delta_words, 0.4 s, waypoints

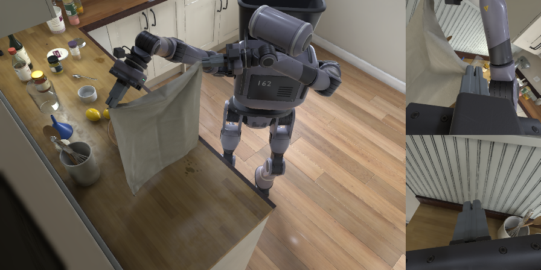R -257 683 666, -50 53 -69, -85 -16 50, 2. L 26 686 869, -99 13 -1, -7 -42 90, 2. Camera 1193, 2 78 62, 100 -2 0

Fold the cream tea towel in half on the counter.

R right 16 down 19 near 28 tipnear 1 ccw 1 tipright 2 open 2 L right 21 down 19 near 23 ccw 3 tipright 1 close 2
